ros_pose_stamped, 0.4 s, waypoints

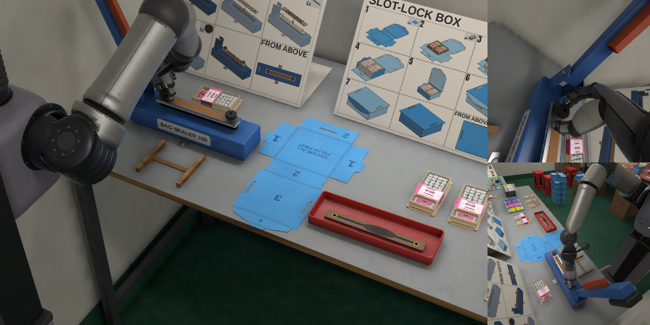R 543 9 97, 0 0 -100, 44 90 0, 35, tips 13 15 105, 20 63 106, 6 63 105, -8 34 55. Camera -685 -938 1239, 64 38 -67, 49 -87 -3
pose: {position: {x: 0.5432, y: 0.0085, z: 0.0973}, orientation: {x: 0.225, y: 0.974, z: -0.002, w: 0.002}}
gripper: {position: 0.0350}
thumb: {thumb_x: 0.0126, thumb_y: 0.0153, thumb_z: 0.1046}
index: {index_x: 0.0200, index_y: 0.0628, index_z: 0.1057}
middle: {middle_x: 0.0056, middle_y: 0.0631, middle_z: 0.1054}
ring: {ring_x: -0.0085, ring_y: 0.0336, ring_z: 0.0554}

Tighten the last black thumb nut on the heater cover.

pose: {position: {x: 0.5433, y: 0.0083, z: 0.0976}, orientation: {x: -0.168, y: 0.986, z: 0.003, w: -0.001}}
gripper: {position: 0.0347}
thumb: {thumb_x: 0.0128, thumb_y: 0.0150, thumb_z: 0.1046}
index: {index_x: 0.0200, index_y: 0.0624, index_z: 0.1057}
middle: {middle_x: 0.0054, middle_y: 0.0637, middle_z: 0.1054}
ring: {ring_x: -0.0088, ring_y: 0.0336, ring_z: 0.0551}
